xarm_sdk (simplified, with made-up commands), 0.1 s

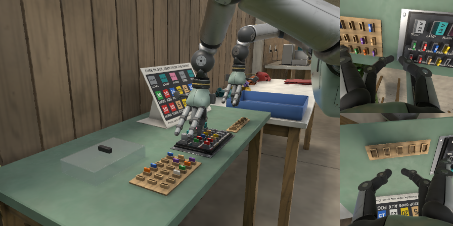R 416 -270 101, 2 12 -99, 18 98 12, 20, tips 0 -20 145, 23 96 135, 0 18 146, -23 103 129. L 484 144 85, 3 12 -99, -17 -98 -12, 9, tips 0 14 145, 23 -100 131, 0 -13 147, -23 -101 130. Base. Camera 262 951 373, 36 -90 -26, -93 -37 -1
right.set_servo_cartesian([416.0, -270.0, 101.0, 173.0, -0.1, 169.8])
right.set_gripper_position(137)
right.move_thumb(0.0, -19.7, 145.0)
right.move_index(23.0, 95.6, 135.2)
right.move_middle(0.0, 18.3, 146.4)
right.move_ring(-23.0, 102.8, 129.1)
left.set_servo_cartesian([483.9, 144.5, 85.0, -173.0, -0.3, -10.0])
left.set_gripper_position(61)
left.move_thumb(0.0, 14.1, 144.8)
left.move_index(23.0, -100.0, 131.4)
left.move_middle(0.0, -12.7, 146.6)
left.move_ring(-23.0, -101.2, 130.3)
base.move(0.0, 0.0, 0.0)

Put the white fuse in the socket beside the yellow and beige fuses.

right.set_servo_cartesian([416.1, -269.3, 101.1, 173.1, -0.1, 169.8])
right.set_gripper_position(138)
right.move_thumb(0.0, -19.0, 144.4)
right.move_index(23.0, 99.6, 131.5)
right.move_middle(0.0, 17.9, 146.3)
right.move_ring(-23.0, 102.7, 129.1)
left.set_servo_cartesian([485.4, 194.5, 83.3, -172.8, -0.1, -9.9])
left.set_gripper_position(64)
left.move_thumb(0.0, 14.1, 145.0)
left.move_index(23.0, -101.6, 130.0)
left.move_middle(0.0, -12.1, 145.9)
left.move_ring(-23.0, -101.5, 129.8)
